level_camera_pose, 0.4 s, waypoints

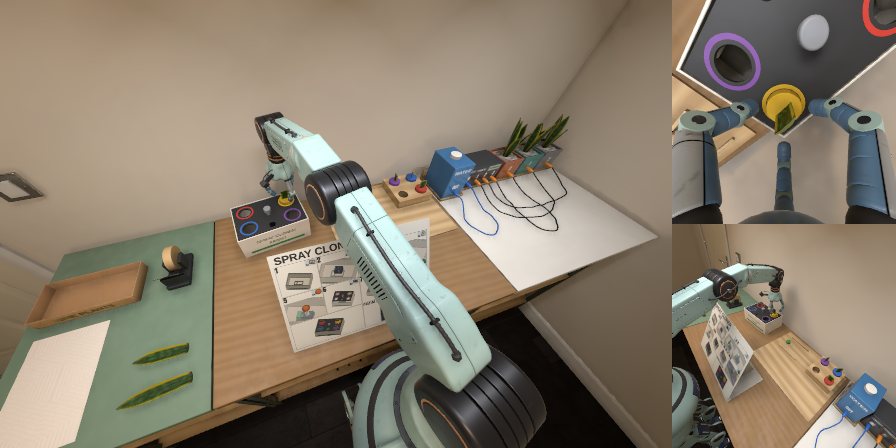R -190 565 630, -4 100 6, -61 -7 79, 63, tips 0 -40 146, 34 19 146, -34 20 146. Base. Head -18 50. Camera 709, 0 77 64, 100 0 0
R453641407496600506439493579063t500500500i500500500m500500500 B500500500 E500500

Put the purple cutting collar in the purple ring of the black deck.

R474632415498600504446495584066t500499500i502501500m499501500 E501500
